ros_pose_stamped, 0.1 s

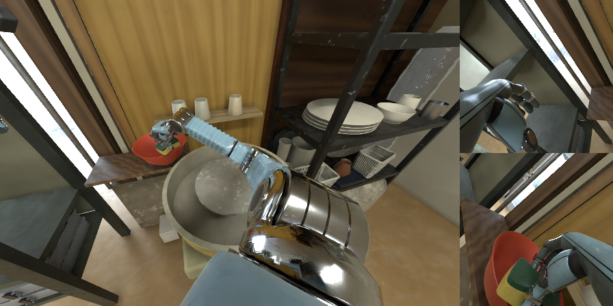R 606 -459 172, 7 -20 -98, 99 -8 9, 50, tips 17 51 128, 25 118 127, 6 117 127, -11 113 123, -28 115 106. L 600 -102 453, 0 0 -100, -100 0 0, 108, tips 16 -23 126, 25 -155 127, 6 -155 127, -11 -156 122, -28 -156 103. Camera 71 -77 579, 36 -70 -62, -89 -46 0
right_pose: {position: {x: 0.6057, y: -0.4590, z: 0.1723}, orientation: {x: 0.734, y: 0.671, z: -0.040, w: 0.099}}
right_gripper: {position: 0.0505}
right_thumb: {thumb_x: 0.0166, thumb_y: 0.0506, thumb_z: 0.1279}
right_index: {index_x: 0.0252, index_y: 0.1180, index_z: 0.1274}
right_middle: {middle_x: 0.0063, middle_y: 0.1171, middle_z: 0.1273}
right_ring: {ring_x: -0.0112, ring_y: 0.1129, ring_z: 0.1227}
right_little: {little_x: -0.0280, little_y: 0.1145, little_z: 0.1062}
left_pose: {position: {x: 0.5998, y: -0.1016, z: 0.4531}, orientation: {x: -0.708, y: 0.706, z: 0.000, w: 0.001}}
left_gripper: {position: 0.1080}
left_thumb: {thumb_x: 0.0161, thumb_y: -0.0229, thumb_z: 0.1263}
left_index: {index_x: 0.0249, index_y: -0.1552, index_z: 0.1273}
left_middle: {middle_x: 0.0065, middle_y: -0.1551, middle_z: 0.1273}
left_ring: {ring_x: -0.0114, ring_y: -0.1559, ring_z: 0.1224}
left_little: {little_x: -0.0280, little_y: -0.1557, little_z: 0.1031}

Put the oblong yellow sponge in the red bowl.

right_pose: {position: {x: 0.6490, y: -0.4551, z: 0.1569}, orientation: {x: 0.753, y: 0.648, z: -0.044, w: 0.101}}
right_gripper: {position: 0.0471}
right_thumb: {thumb_x: 0.0163, thumb_y: 0.0522, thumb_z: 0.1279}
right_index: {index_x: 0.0251, index_y: 0.1153, index_z: 0.1273}
right_middle: {middle_x: 0.0063, middle_y: 0.1162, middle_z: 0.1271}
right_ring: {ring_x: -0.0112, ring_y: 0.1116, ring_z: 0.1226}
right_little: {little_x: -0.0279, little_y: 0.1144, little_z: 0.1062}
left_pose: {position: {x: 0.5996, y: -0.1015, z: 0.4532}, orientation: {x: -0.707, y: 0.707, z: 0.000, w: 0.000}}
